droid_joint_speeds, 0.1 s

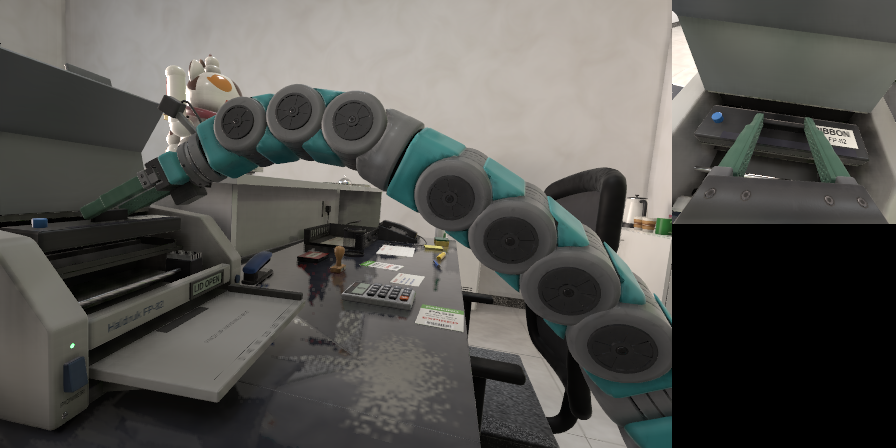R joints 20 12 -10 6 29 19 168, 856 37 946, 86 16 -49, 18 -98 0, 59. Torso joints 210. Camera 398 426 997, 30 -95 -10, -95 -30 6

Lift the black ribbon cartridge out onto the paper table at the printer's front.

[-0.09, -0.16, 0.05, 0.22, 0.25, -0.11, -0.34, 0.38, 0.001]
